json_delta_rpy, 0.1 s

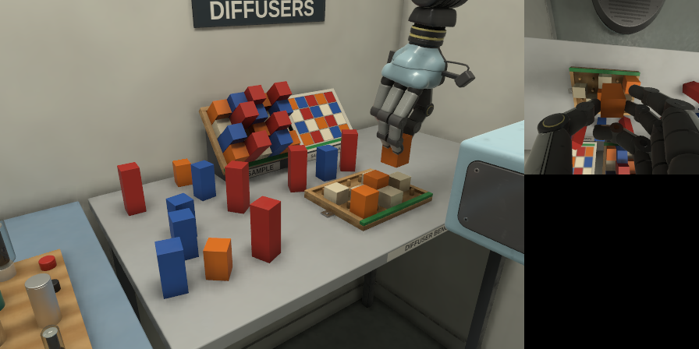R 492 -125 1045, 14 4 -99, -3 100 4, 34, tips 0 -29 176, 30 37 178, 0 29 179, -30 -17 149. Base. Camera 22 512 1286, 77 -50 -40, -55 -83 -2

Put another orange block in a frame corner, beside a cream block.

{"arm": {"position": {"x": 1.8, "y": -19.7, "z": -5.6}, "grip": 0.13}}
